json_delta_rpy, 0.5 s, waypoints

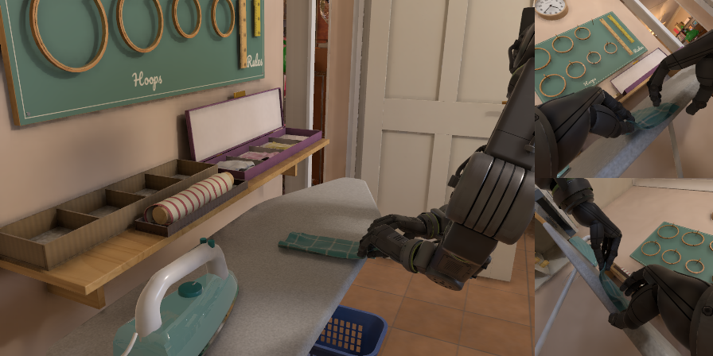R 349 99 883, 58 50 -64, 43 48 76, 40, tips 12 13 104, 17 66 105, 4 65 105, -10 66 102, -23 68 92. L 350 183 911, 66 -30 -69, -65 24 -73, 0, tips 13 -32 106, 21 -42 105, 3 -40 106, -10 -38 102, -24 -40 92. Base. Camera 89 1080 1366, 47 -83 -30, -87 -50 0

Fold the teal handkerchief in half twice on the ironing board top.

{"right": {"position": {"x": 5.1, "y": 3.6, "z": 1.4}, "rotation": {"roll": -0.2, "pitch": -0.4, "yaw": 0.0}, "grip": 0.50, "thumb": {"thumb_x": 0.2, "thumb_y": 0.2, "thumb_z": 0.0}, "middle": {"middle_x": 0.0, "middle_y": 0.2, "middle_z": 0.0}, "ring": {"ring_x": 0.0, "ring_y": 0.3, "ring_z": 0.0}, "little": {"little_x": 0.1, "little_y": -0.1, "little_z": 0.0}}, "left": {"position": {"x": -2.1, "y": 1.7, "z": 8.5}, "rotation": {"roll": -0.7, "pitch": 2.9, "yaw": 0.0}, "thumb": {"thumb_x": 1.1, "thumb_y": -20.5, "thumb_z": -7.9}, "index": {"index_x": -4.0, "index_y": 10.4, "index_z": -4.8}, "middle": {"middle_x": 0.8, "middle_y": 7.0, "middle_z": -3.9}, "ring": {"ring_x": 0.0, "ring_y": 0.1, "ring_z": 0.0}, "little": {"little_x": 0.1, "little_y": -0.7, "little_z": 0.0}}}
